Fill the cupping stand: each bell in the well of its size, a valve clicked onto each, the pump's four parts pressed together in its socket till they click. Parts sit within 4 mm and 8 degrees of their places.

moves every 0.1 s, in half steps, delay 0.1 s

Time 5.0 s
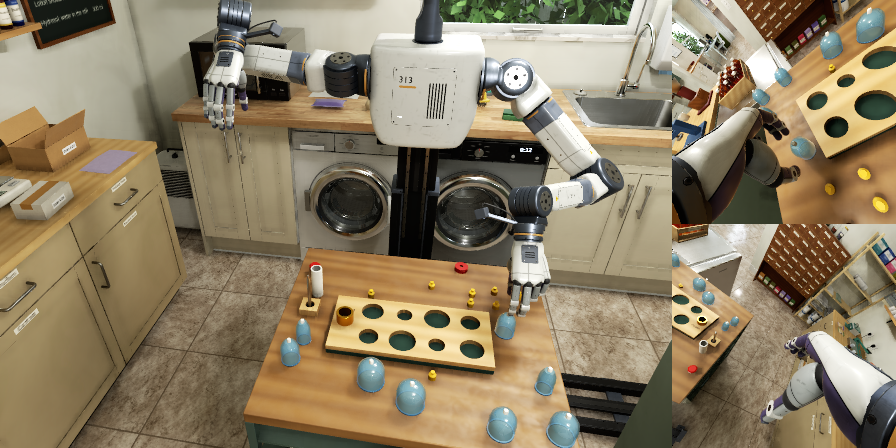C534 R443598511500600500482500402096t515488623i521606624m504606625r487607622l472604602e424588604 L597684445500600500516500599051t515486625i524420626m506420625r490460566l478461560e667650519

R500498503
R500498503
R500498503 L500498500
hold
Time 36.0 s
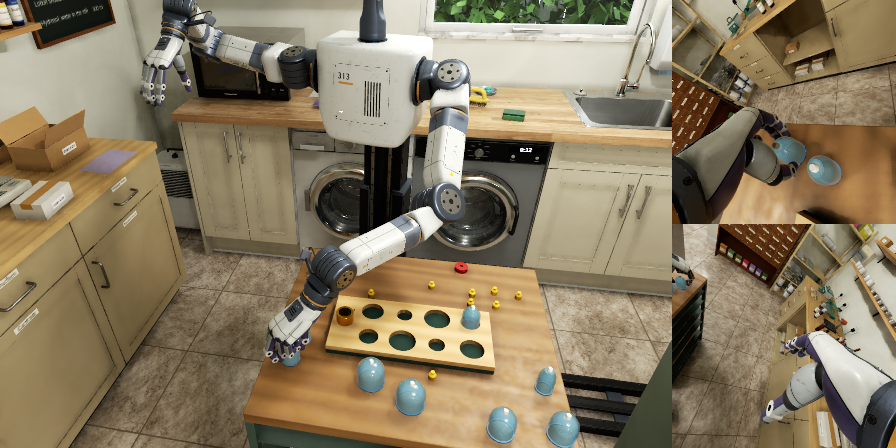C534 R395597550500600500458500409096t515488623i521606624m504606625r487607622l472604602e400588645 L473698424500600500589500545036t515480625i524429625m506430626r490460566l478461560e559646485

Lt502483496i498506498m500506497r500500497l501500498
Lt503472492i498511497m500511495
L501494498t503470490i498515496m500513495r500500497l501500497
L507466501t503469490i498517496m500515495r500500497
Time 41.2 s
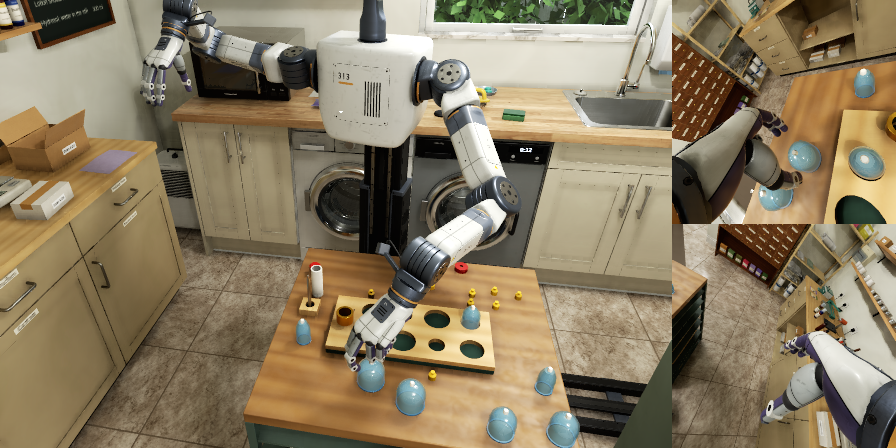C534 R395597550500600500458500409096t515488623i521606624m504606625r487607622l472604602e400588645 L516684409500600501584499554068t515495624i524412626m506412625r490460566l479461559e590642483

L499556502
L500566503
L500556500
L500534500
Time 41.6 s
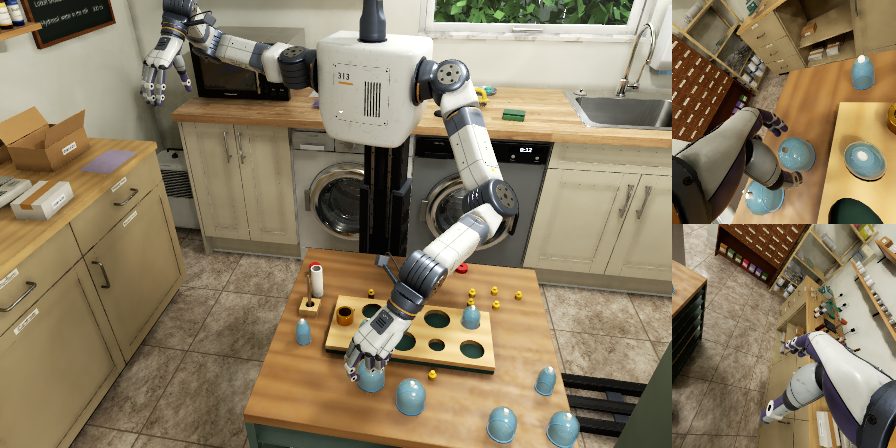C534 R395597550500600500458500409096t515488623i521606624m504606625r487607622l472604602e400588645 L516694409500600501584499554068t515495624i524412626m506412625r490460566l479461559e587646485

hold
hold
hold
hold
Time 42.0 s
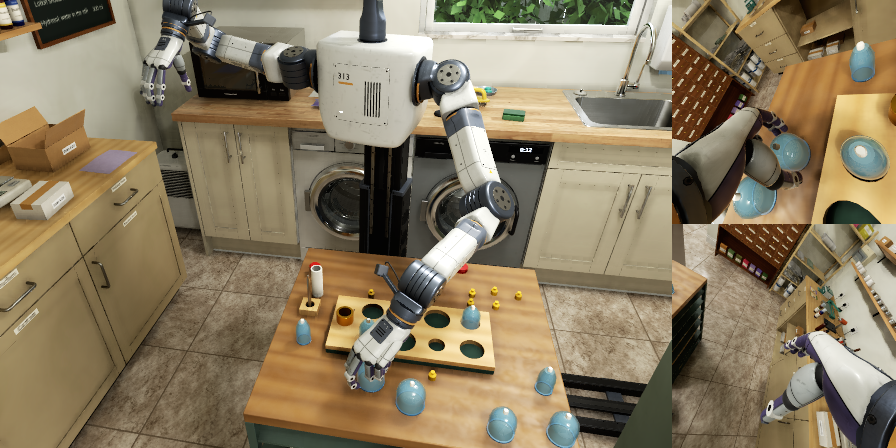C534 R395597550500600500458500409096t515488623i521606624m504606625r487607622l472604602e400588645 L516697409500600501584499554068t515495624i524412626m506412625r490460566l479461559e587646485

Lt500494500i500504500m500506500
L500502500t500488500i500510500m500512500
Lt500488500i500510500m500512500
L500502500499500502500t500489500i500511500m500507500
L500500500t500495500i500501500m500502499
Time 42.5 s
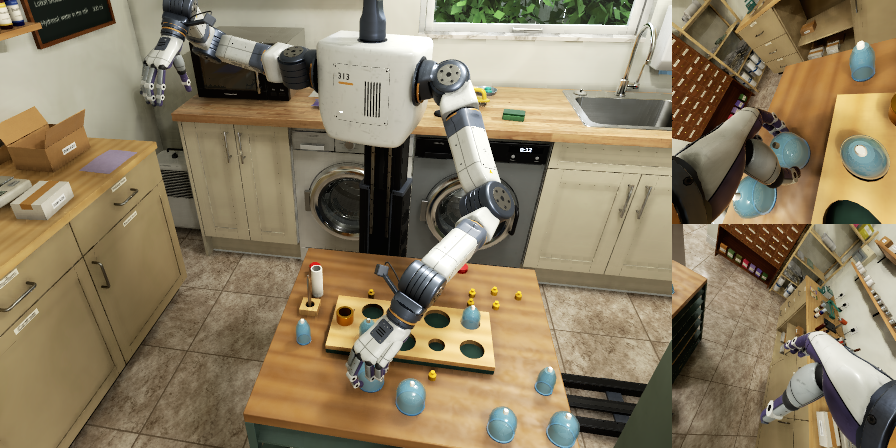C534 R395597550500600500458500409096t515488623i521606624m504606625r487607622l472604602e400588645 L516698409500600500584500554052t515487625i524420626m506421626r490460566l479461559e587647485

Lt501483498i499505499m500508498r500500497l500500498
Lt502471494i499511498m500513496
L502496501t503469493i499514498m499515496r500500497l501500497
L503474505t503468492i499517497m499518495r500500497
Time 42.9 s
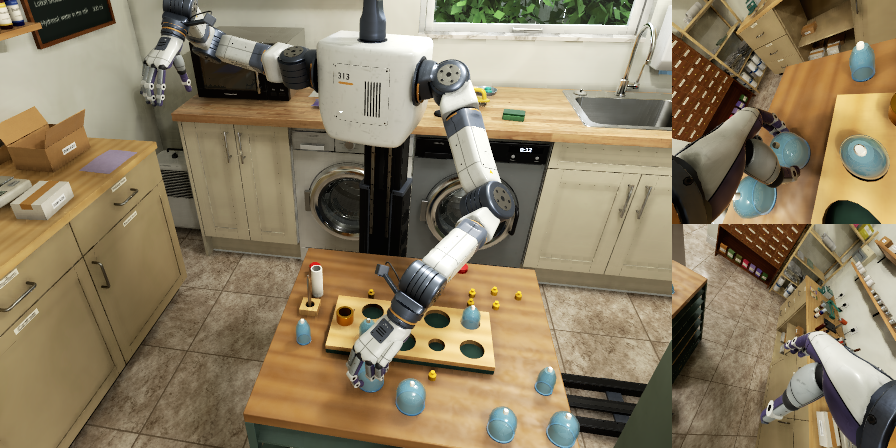C534 R395597550500600500458500409096t515488623i521606624m504606625r487607622l472604602e400588645 L516698409500600500584500554049t515485624i524420626m506421625r490460564l479461557e588647485

L510450513500498500500l501499498
L530446535500492500500t502468492m500518495r500500497l500500498
L552460559500486500500l500500498
L565480575500482500500r500499497l500500498
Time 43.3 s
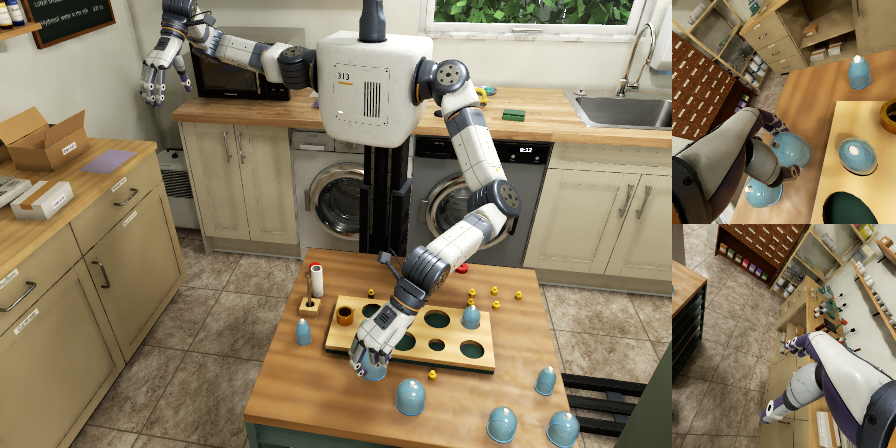C534 R395598549500600500458500409096t515488623i521606624m504606625r487607622l472604602e400588645 L520689414500600500582500557049t515485625i524421625m506422625r490460561l479460555e599646488

L564494576500482500500
L555508566502486501500r500499497l500499498e580494545
L540512549502492501500
L524510528503496500500
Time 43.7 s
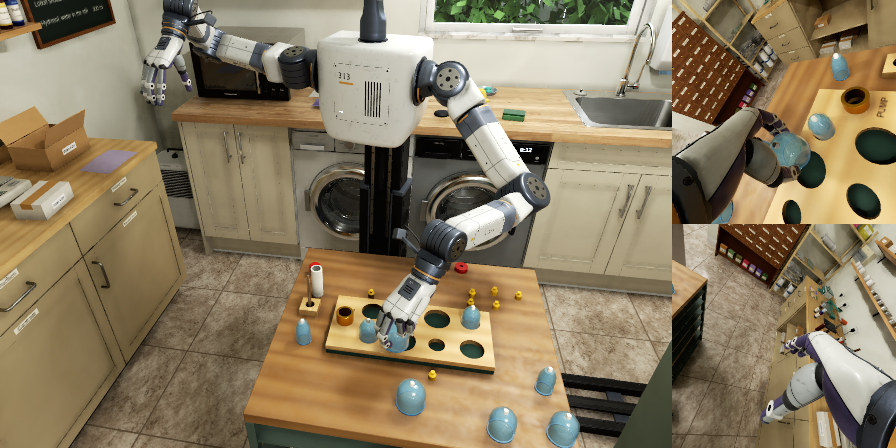C534 R396597550500600500458500409096t515488623i521606624m504606625r487607622l472604602e400588645 L533688429499600499575501566049t515485625i524421625m506422625r490459557l478459552e616646498

Lr500499499l500499499
L500502500
hold
Lr500498499
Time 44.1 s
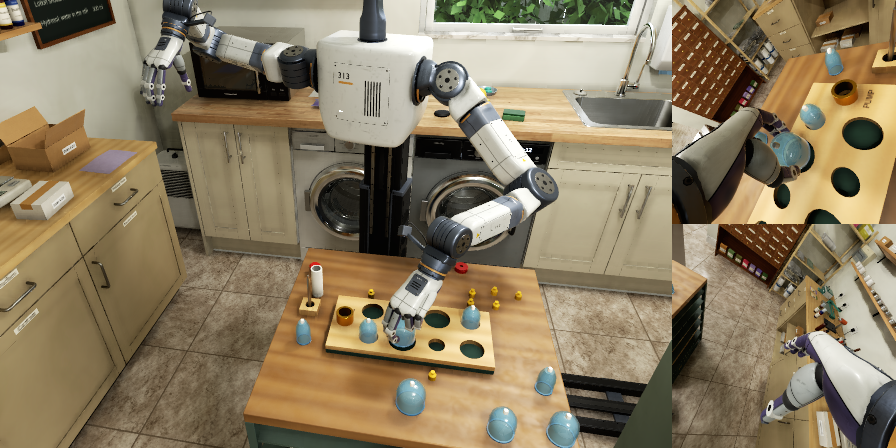C534 R395598550500600500458500409096t515488623i521606624m504606625r487607622l472604602e400588645 L535689431500600500574500567049t515485625i524421625m506422625r490458556l478458551e617646498

L502504501
L503510503
L503512503
L502512501
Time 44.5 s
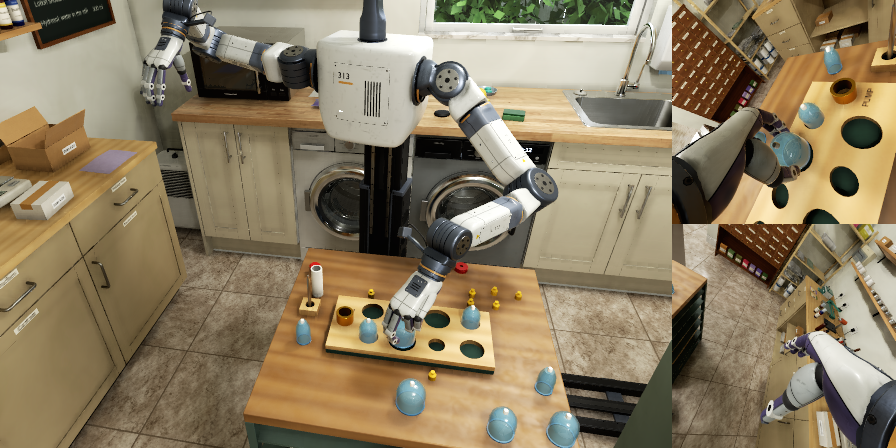C534 R395597550500600500458500409096t515488623i521606624m504606625r487607622l472604602e400588645 L535690431500600500574500567049t515485625i524421625m506422625r490457556l478458551e617646499

L500512500
L500512500
L500510500
L500512500
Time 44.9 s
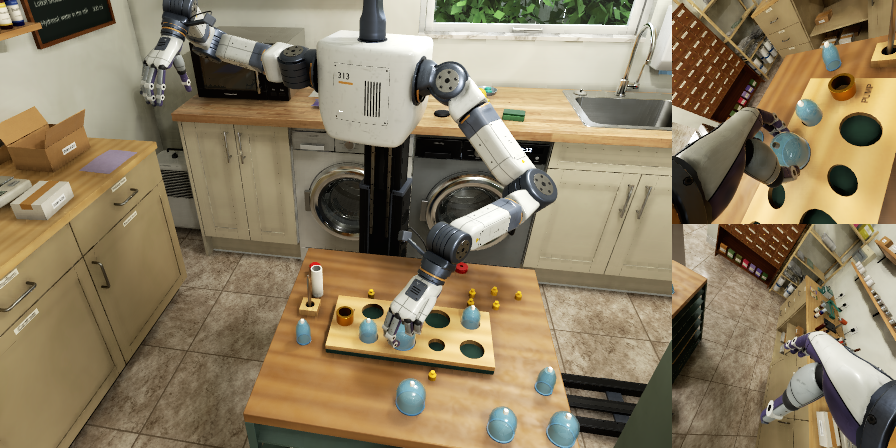C534 R395597550500600500458500409096t515488623i521606624m504606625r487607622l472604602e400588645 L535693431500600500574500567049t515485625i524421625m506422625r490457556l478458551e617647499

L500512500
L500512500
hold
hold
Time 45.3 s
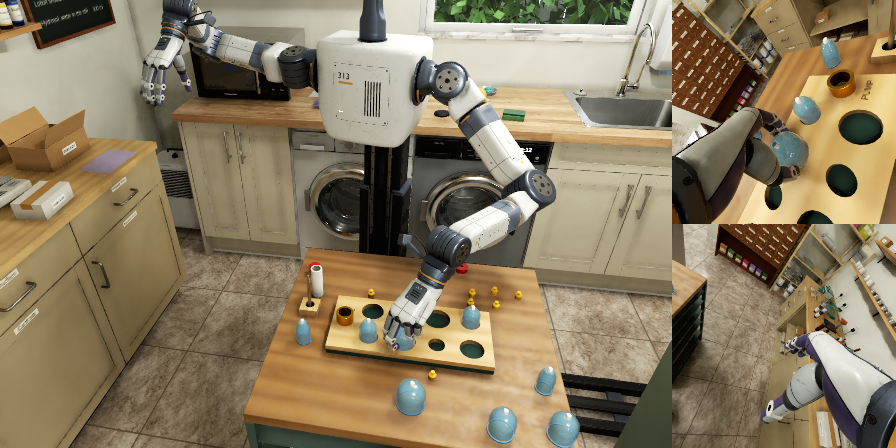C534 R395597550500600500458500409096t515488623i521606624m504606625r487607622l472604602e400588645 L535695431500600500574500567049t515485625i524421625m506422625r490457556l478458551e617647500

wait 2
Lt501483497i499508499m500509498
L500502500t499500500i500500501m500501500
Lt500502500i500498500m500498500
Lt500504500i500496500m500496500
Lt500510500i500490500m500490500r500501502l500501501
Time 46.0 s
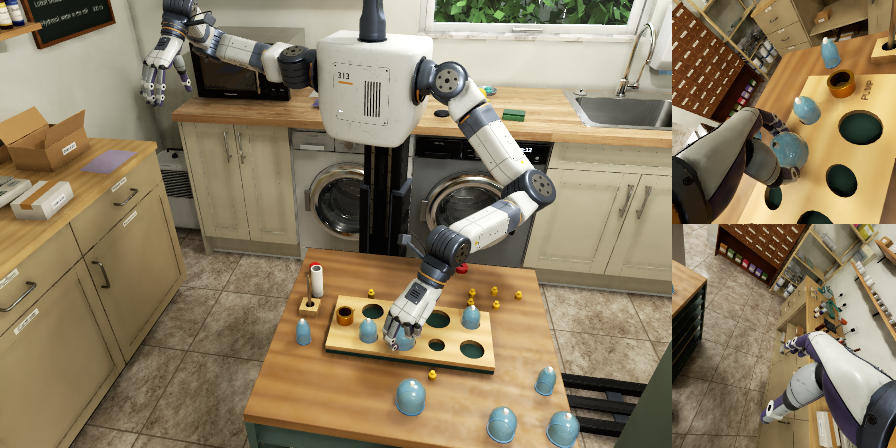C534 R395597550500600500458500409096t515488623i521606624m504606625r487607622l472604602e400588645 L535695431500600500574500567055t515488625i524418626m506419626r490457556l478458551e617647500

L500494500i500491500m500490500r500504504l501503503
L500468497t500505500i500497500m500495500r500501505l500501504
L500440487r500501503l500501503
L499434460498498499500t500499500r499499504l500499504
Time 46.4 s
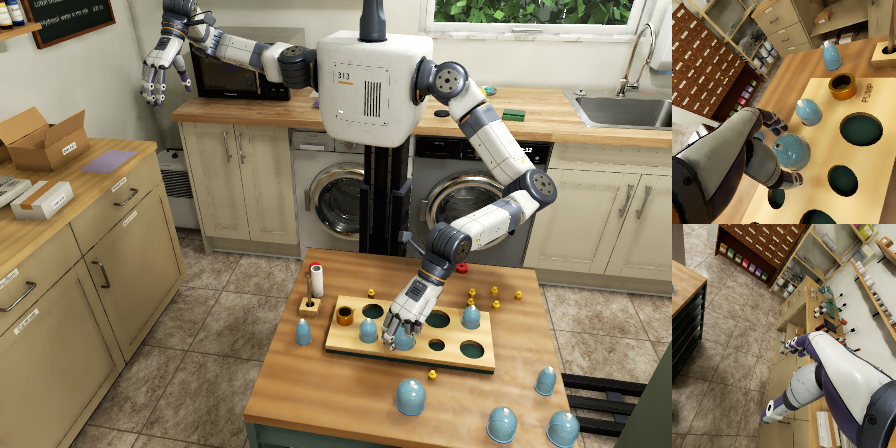C534 R395597550500600500458500409096t515488623i521606624m504606625r487607622l472604602e400588645 L535689430499600500574500567070t515496625i524411626m506411626r490459560l478460555e617646498

L501446433498496499500
L499468411500494500500r500499503
L498486402500494500500r500500502l500500501
L499498401501494498500
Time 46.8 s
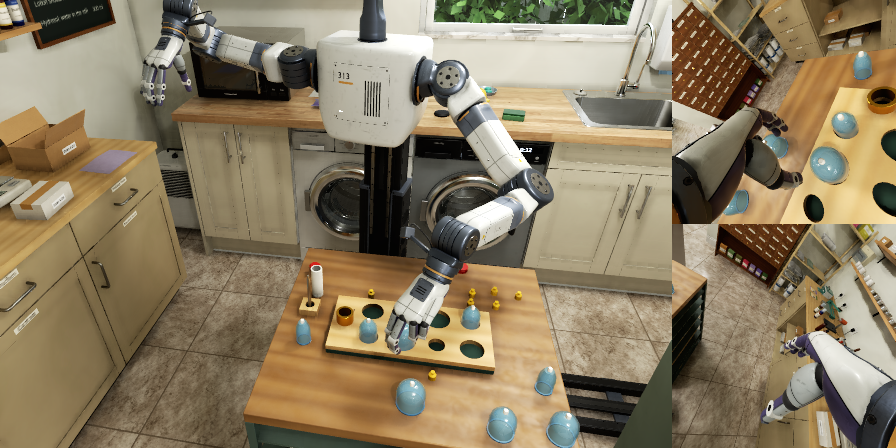C534 R395597550500600500458500409096t515488623i521606624m504606625r487607622l472604602e400588645 L535681414500600500572500570069t515495625i524412626m506411626r490458564l478460558e608643490

L499502403500494500500r500501501
L500512422r500501501l501500501
L500518440498498499500
L501516467r500501501l501501501
